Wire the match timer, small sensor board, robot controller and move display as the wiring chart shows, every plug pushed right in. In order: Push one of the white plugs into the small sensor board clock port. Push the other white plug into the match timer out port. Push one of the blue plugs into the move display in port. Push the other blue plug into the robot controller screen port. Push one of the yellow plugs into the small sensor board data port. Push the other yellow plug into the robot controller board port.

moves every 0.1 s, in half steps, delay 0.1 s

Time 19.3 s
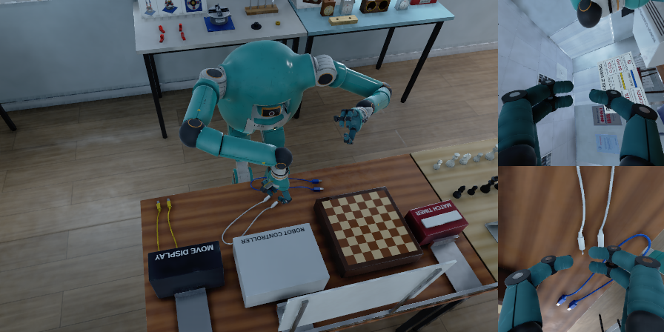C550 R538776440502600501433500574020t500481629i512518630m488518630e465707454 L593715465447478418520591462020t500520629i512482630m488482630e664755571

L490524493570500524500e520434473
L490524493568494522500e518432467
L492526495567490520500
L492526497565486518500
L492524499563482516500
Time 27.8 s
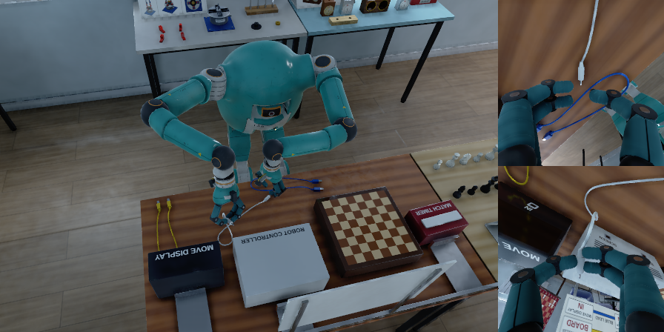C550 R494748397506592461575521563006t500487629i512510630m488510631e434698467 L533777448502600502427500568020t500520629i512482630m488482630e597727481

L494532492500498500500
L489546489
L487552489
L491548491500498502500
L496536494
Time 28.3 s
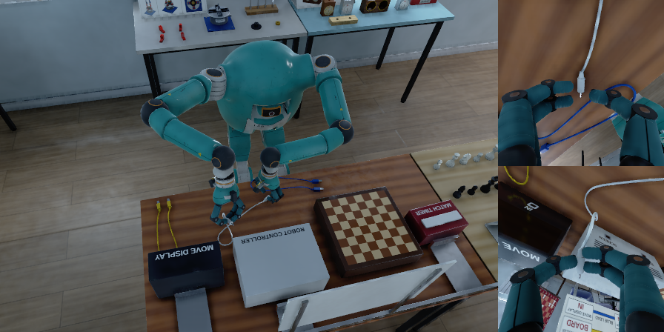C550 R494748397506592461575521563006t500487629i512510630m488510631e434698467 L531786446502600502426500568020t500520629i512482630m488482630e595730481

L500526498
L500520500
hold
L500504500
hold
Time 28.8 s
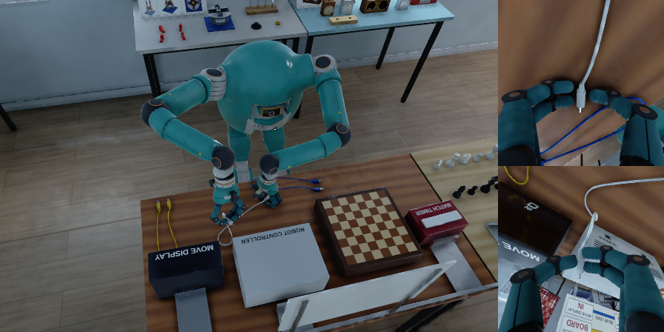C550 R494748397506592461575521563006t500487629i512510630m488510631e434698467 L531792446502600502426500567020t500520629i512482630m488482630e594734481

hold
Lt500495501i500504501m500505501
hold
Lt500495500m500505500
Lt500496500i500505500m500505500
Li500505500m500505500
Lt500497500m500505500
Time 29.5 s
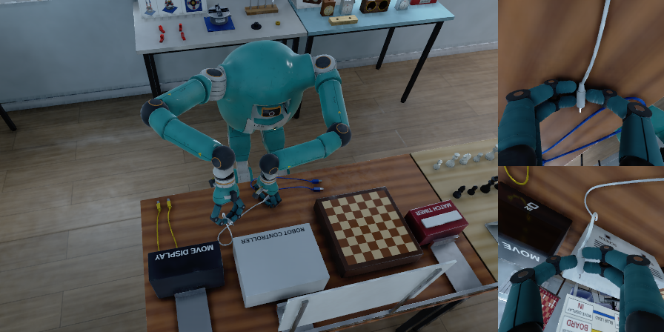C550 R494748397506592461575521563006t500487629i512510630m488510631e434698467 L531792445501600502426500567010t500514629i512486630m488487630e594734481

Lt500502500i500505500m500499500
Lt500500499i500500499m500501499
Lt500497498i500501499m500503498
Lt500494497i500502499m500505498
hold
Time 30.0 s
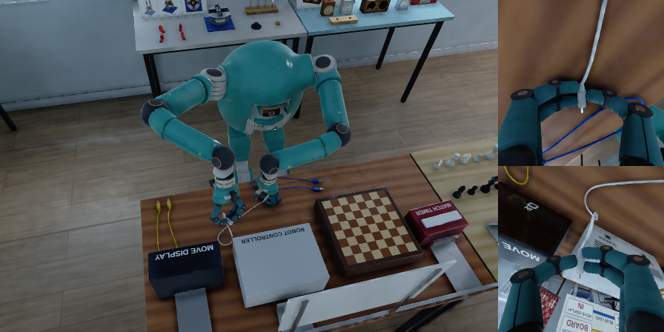C550 R494748397506592461575521563006t500487629i512510630m488510631e434698467 L531793446501600502426500567007t500514629i512490630m488489630e594734481

Li500503499
Li500504499
Lt500495498m500505498
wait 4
R504498504500502498500 L500494502500502500500
R511496511502504498500 L504482502500504500500
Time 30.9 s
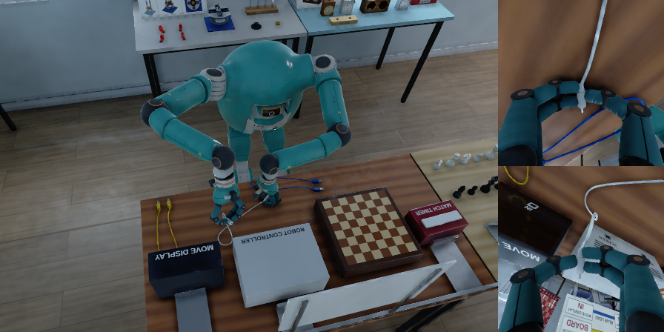C550 R494748397507592461575521562006t500487629i512510630m488510631e433698467 L531792446502600502426500567006t500513629i512490630m488490630e594734481

R524490525504506496500e506486502 L514460501498512500500
R536486538504506494500 L528442502496522498500
R547480553505508492500 L546430505492534499500e550454503
R556478563505510492500 L561422506488544499500
R565476570507510492500 L575422507486548497500
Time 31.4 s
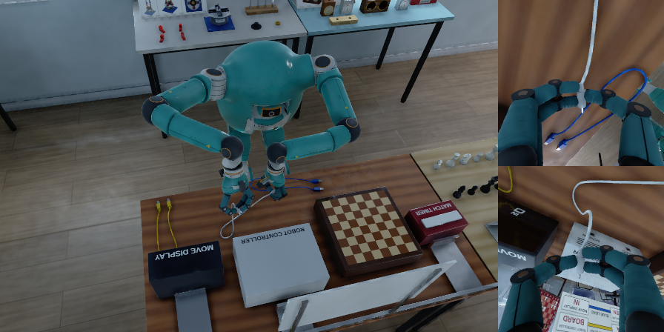C550 R503744407510593464580514558006t500487629i512510630m488510631e435695468 L538779446502600496441504581006t500513629i512490630m488490630e601728481

R569474574507510490500 L585428509484550497500
R569474576507510490500 L591430508482552497500
R567474576507510492500 L593436508480552493500
R567474574507510492500e538474494 L593440508479550491500
R569474574507510492500e542470495 L593444508481548489500
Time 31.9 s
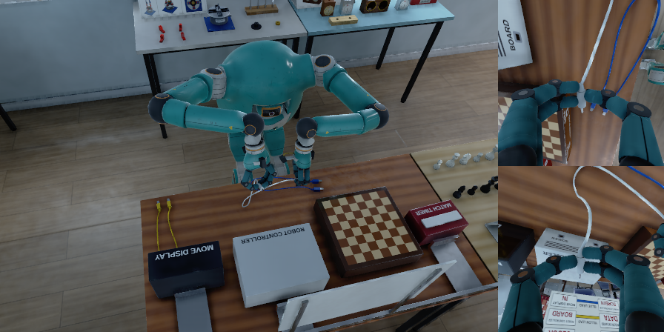C550 R521738426514594468586504551006t500487629i512510630m488510631e441691466 L561760448500598478485521597006t500513629i512490630m488490630e625717489

R569474574507510492500 L597446508485550487500
R569474576507510492500 L601446508487550483500e577470569
R569474576507510492500 L603448507491550481500e569470572
R569474576507510492500 L601450508495550478500e559472570
R567474574507510492500 L599450506498550476500
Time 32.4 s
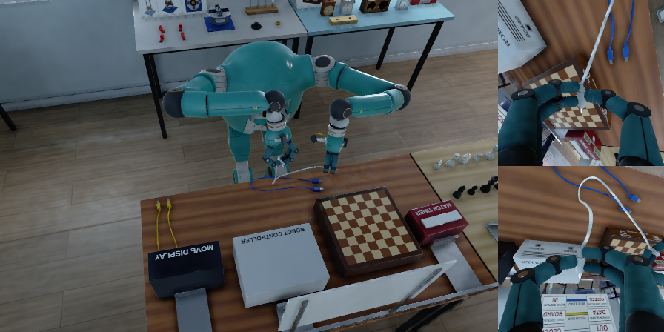C550 R541731447519594473590494542006t500487629i512510630m488510631e454684464 L588745450500594466533532589006t500513629i512490630m488490630e647710507

R565474570509508491500 L597452506500548474500
R558480562510508493500 L599458506504548474500
R550480555508508494500e547478507 L601456506506550472500
R539484544506508494500e535480510 L599456506508552471500
R530488532506506494500e524488506 L593458506510550471500
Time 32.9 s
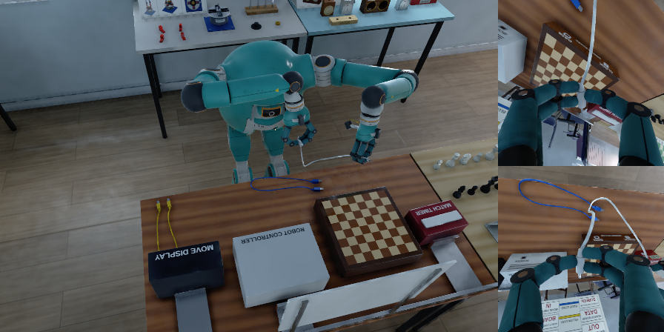C550 R556725464524595478593485534006t500487629i512510630m488510631e469677465 L615733452506594467575517564006t500513629i512490630m488490630e657704522

R519494521504504496500 L582466505508548473500
R511496511 L572470503506544476500
R504498506502502498500 L558478504505538480500
R502498502 L544482503503532486500
L528490502501522490500
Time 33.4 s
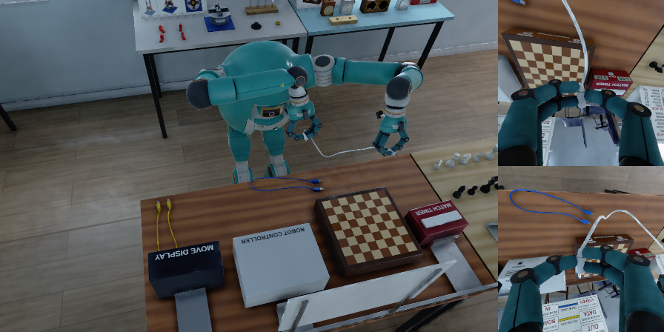C550 R560723468526594479593481530006t500487629i512510630m488510631e473675466 L634724453513594469595497530006t500513629i512490630m488490630e660701529

L516494501499514492500
hold
L502500500
hold
hold
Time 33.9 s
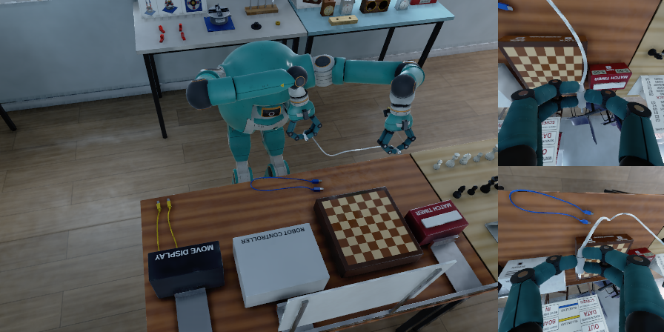C550 R560723468526594479593481530006t500487629i512510630m488510631e473675466 L638723453514594468597493521006t500513629i512490630m488490630e661701531

hold
hold
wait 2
B500503500
B502508500
B503513500
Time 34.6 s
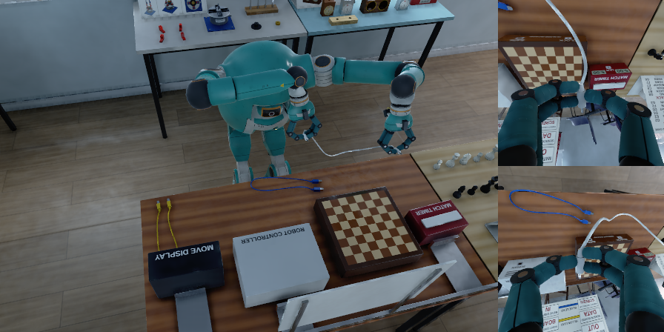C550 R561723468526594479593481530006t500487629i512510630m488510631e473675466 L638723453514594468597493521006t500513629i512490630m488490630e661701531

B505519500
B506524500
B507528500
B507531500
B508534499
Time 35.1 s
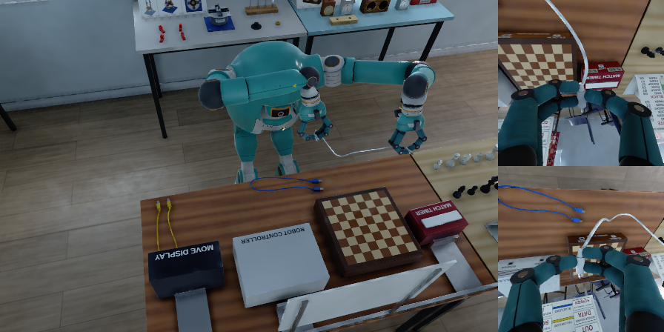C550 R572723468526594479593481531006t500487629i512510630m488510631e484675466 L649723453514594468597493521006t500513629i512490630m488490630e672701531

B508535499
B509536500
B509537500
B508536500
B508534500
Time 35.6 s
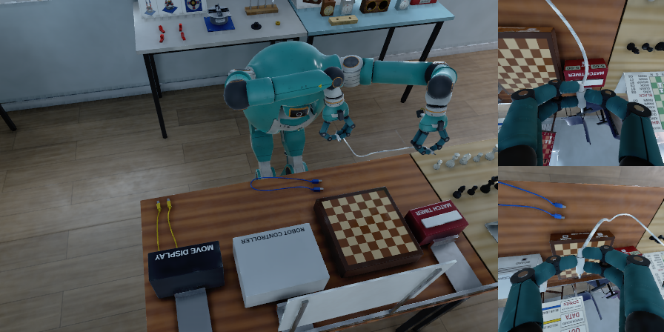C550 R593723468526594479593481530006t500487629i512510630m488510631e508675466 L670723453514594468597493521006t500513629i512490630m488490630e696701531

B507531500
B507527500
B506523500
B504519500
B503514499
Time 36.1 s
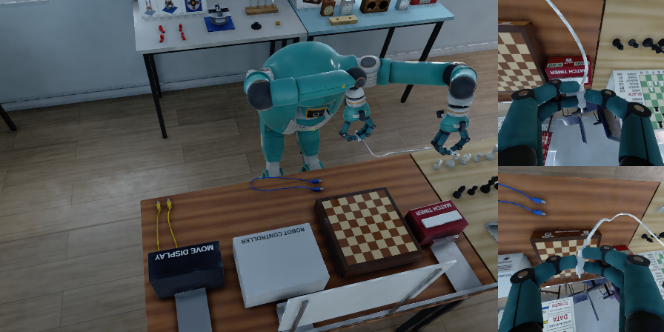C550 R608723468526594479593481530006t500487629i512510630m488510631e520675466 L685723453514594468597493521006t500513629i512490630m488490630e708701531

B502508500
hold
hold
hold
hold
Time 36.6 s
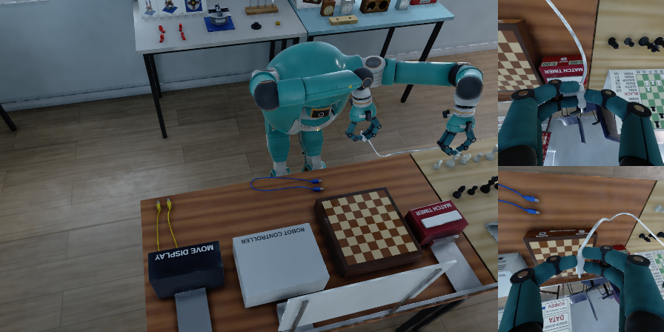C550 R612723468526594479593481530006t500487629i512510630m488510631e524675466 L689723453514594468597493521006t500513629i512490630m488490630e712701531

hold
hold
hold
hold
R502506500 L498506500502500500500
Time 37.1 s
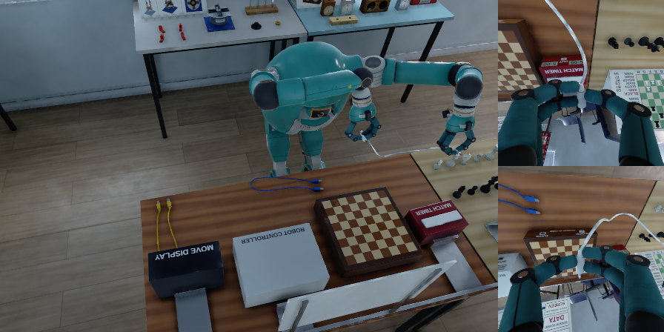C550 R612723468526594479593481530006t500487629i512510630m488510631e524675466 L689723453514594468597493521006t500513629i512490630m488490630e712701531

R504514500502500502500 L496516498504500502500
R508532501504500506500 L492534495506500504500
R514550501507500510500 L487550491508500503500
R518568503507498510500 L483568487512502505500
R520580503507498510500e539532485 L479584485514502507500
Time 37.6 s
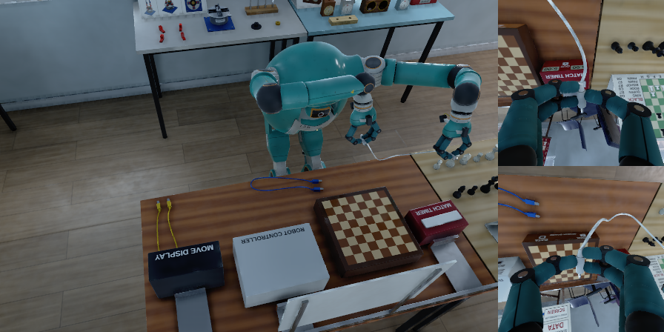C550 R613730468522596482594484530006t500487629i512510630m488510631e528678464 L687730452512595472598493521006t500513629i512490630m488490630e712703529

R522590503507498512500e543534487 L475592486514502507500
R524592502509498511500e547540487 L475594486512500505500
R524592502509500509500 L477592485512500505500
R522594503507500510500 L477592485512502507500
R520596503507498512500 L477594485512502507500
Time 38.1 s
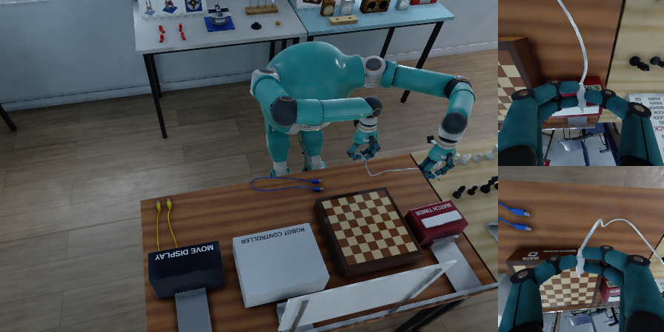C550 R619753469513599490595491530006t500487629i512510630m488510631e540688460 L681754449507599485598496519006t500513629i512490630m488490630e710712522

R522590503507498510500e544550495 L479592487512502505500
R520584503506500508500e542546499 L481582489510502505500
R516572503506500508500e534542500 L485568491508500505500e489526481
R510558503504498506500 L490556495506500504500
R508542499502498504500 L492538495504500502500
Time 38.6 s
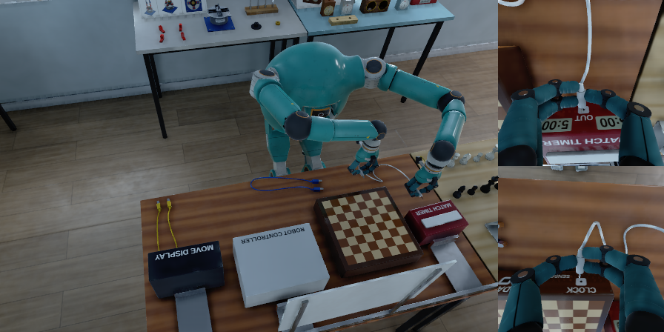C550 R624777470503600497595498530005t500487629i512510630m488510631e551702459 L676777446501600496598499518006t500513629i512490630m488490630e707723515

R504528500502500502500 L494528498
R502514500 L498514498
R500504500 L500506500500500500500
hold
hold
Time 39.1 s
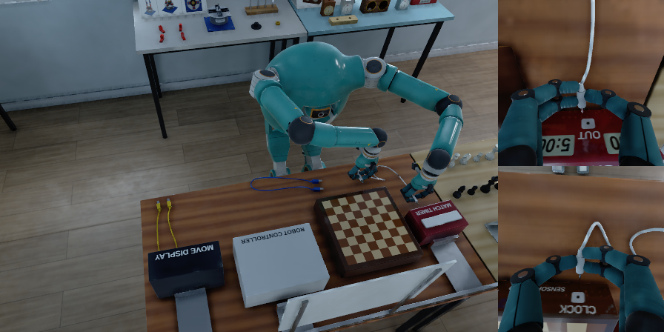C550 R626784470501600498595499531005t500487629i512510630m488510631e554707459 L674784445501600498598500518006t500513629i512490630m488490630e705725514

hold
hold
hold
hold
hold
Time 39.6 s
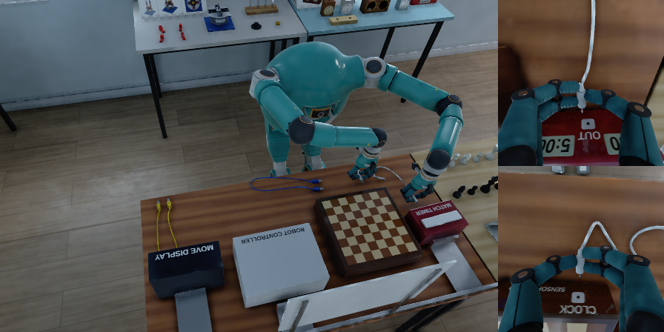C550 R626784470502600498595499531005t500487629i512510630m488510631e554707459 L674784445501600498598500518006t500513629i512490630m488490630e705725514

hold
hold
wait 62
R503500488500500502500t500509495i500493496m500492496 L506502494t500491495i500507496m500508496
R504500476t500512493i500490495m500489494 L509502487t500488493i500510495m500510495
R506502470500502500500 L511504481m500511495
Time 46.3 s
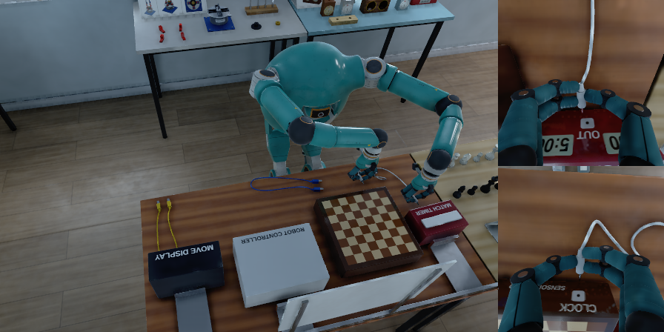C550 R626784468501600498595500531005t500487629i512509630m488510631e554707459 L675784444501600498598500518005t500512629i512490630m488490630e705725514

R508502465t500512493 L513504479
R508502463i500490494 L513504479500498500500t500488493m500511494
R508502465498500502500 L511504481
R506500476 L509504483
R505500484 L505502486
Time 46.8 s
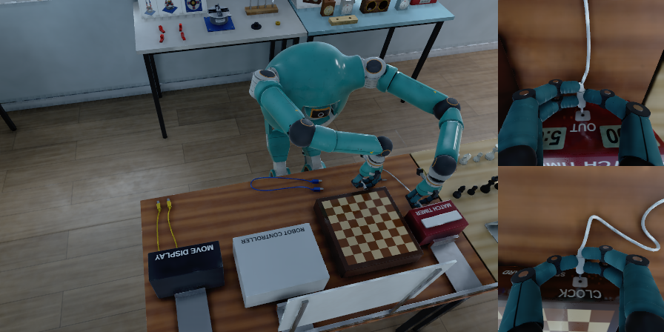C550 R628784459500600498595501530004t500488629i512509630m488510630e555709459 L678785439500600498598500518004t500512629i512491630m488490631e703726511

R503500488e502496502 L503500488500500500500
R503500488e500496502 L503498488
R503500488e504498502 L505500484
R503500486 L505500480
R505500484 L507502480
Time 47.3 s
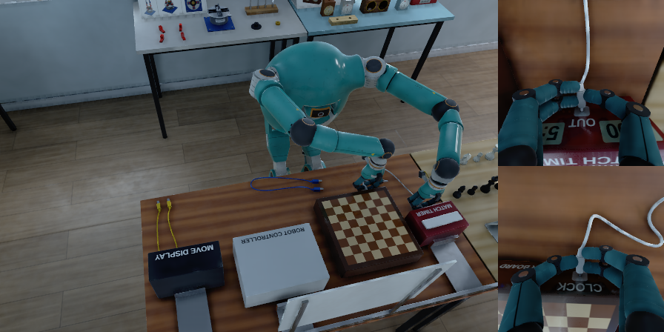C550 R628784456500600498595501530004t500488629i512509630m488509631e556709460 L679785436500600498598500518004t500512629i512491630m488490631e701727508

R505500484 L507498478
R505500482 L506498476
R505500478 L506498472i500510494m500511494
R504500476 L506500470
R506502474 L506500466
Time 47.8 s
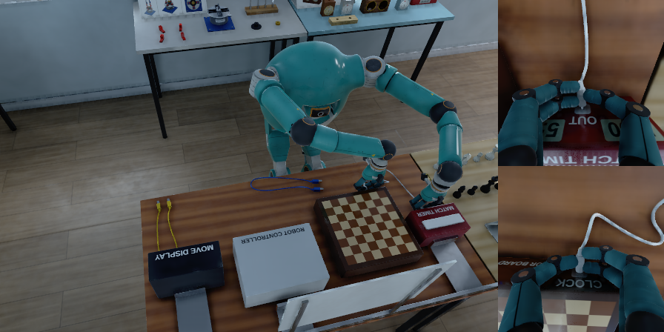C550 R629784455500600498595501530004t500488629i512509630m488509630e557710460 L680785434500600500598500518004t500512629i512490631m488491630e698727506

hold
hold
R501502488 L506500474
R500502494 L503500480
R500502498 L501500484
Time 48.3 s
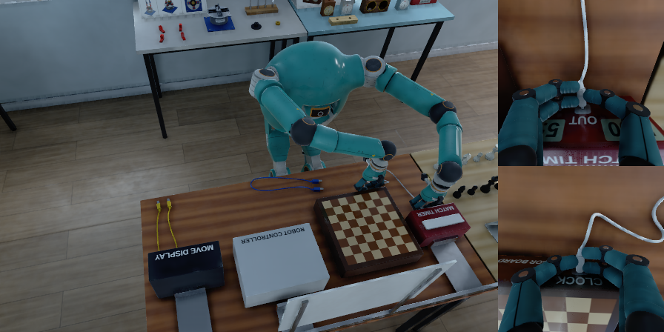C550 R629784454500600497595501530004t500488629i512509630m488509630e557710460 L680785434500600499598500518004t500512629i512490631m488491630e698727506

R498502502 L501500486
L501500486
hold
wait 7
L501500484
L503500480
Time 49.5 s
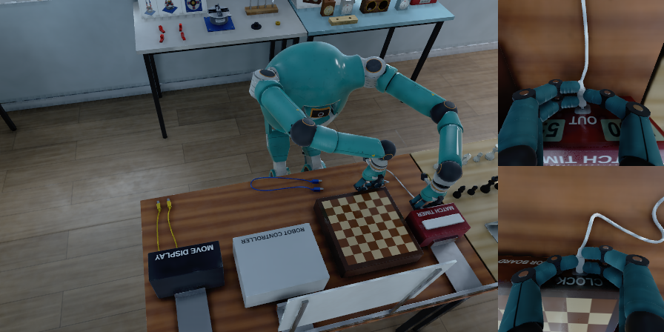C550 R629784454500600497595501530004t500488629i512509630m488509630e556710460 L680785434500600499598500518004t500512629i512491630m488491630e699727506

L504500474
L506500468
R500504502 L508500463
R500504502502500500500 L508500461
L507500459
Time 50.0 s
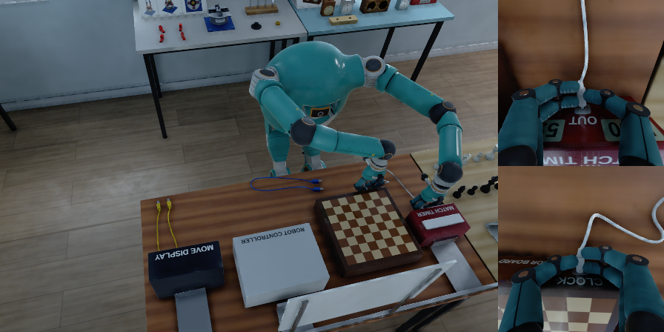C550 R629783454500600496595501530004t500488629i512508630m488509631e556710460 L680785434500600500598500518004t500511629i512490631m488491630e698728505

R502504494500500500500 L502506494500500500500
hold
hold
hold
hold
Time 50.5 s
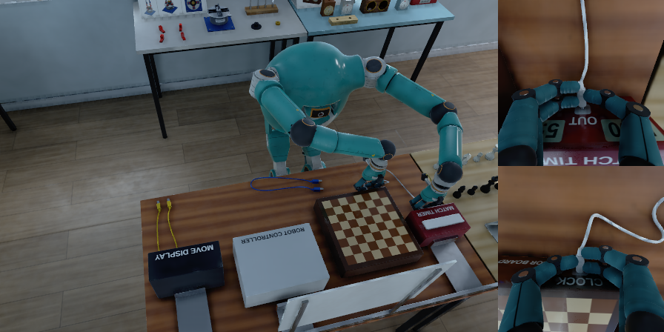C550 R629784454500600496595501530003t500488629i512508630m488509630e556710460 L680785434500600500598500518003t500512629i512491630m488491630e698728505

Lt500492496i500507497m500507497
Lt500498499i500502499m500502499
Lt500501500i500499500m500499500
Lt500502500i500497500m500498500
Lt500503500i500496500m500497500
Lt500503500i500496500m500497500
Lt500503500m500497500
